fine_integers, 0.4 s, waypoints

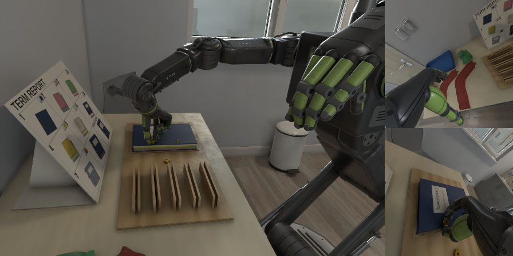R 548 -224 52, 1 0 -100, -73 -68 -1, 28, tips 16 25 124, 24 68 126, 7 68 126, -10 40 66, -22 39 59. L 443 299 341, 0 0 -100, -100 0 0, 96, tips 15 12 123, 21 -106 124, 4 -106 125, -13 -107 122, -28 -104 102. Base. Camera 760 540 466, -38 -82 -43, -92 39 6
54763,-22360,5190,-28737,12554,-106,2840,1553,2503,12438,2389,6839,12565,654,6847,12562,-996,4014,6566,-2171,3893,5925,44294,29866,34118,22193,-22188,-6,9600,1502,1197,12309,2111,-10565,12424,400,-10618,12530,-1256,-10692,12154,-2815,-10436,10223,0,0,0

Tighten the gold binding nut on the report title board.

54767,-22362,5242,-31407,-1257,-118,2842,1544,2454,12436,2392,6855,12568,652,6840,12565,-997,4016,6552,-2141,3904,5885,44244,29864,34145,22205,-22198,-23,9600,1500,1196,12309,2112,-10564,12424,400,-10618,12530,-1256,-10692,12154,-2815,-10435,10223,-1,2,1
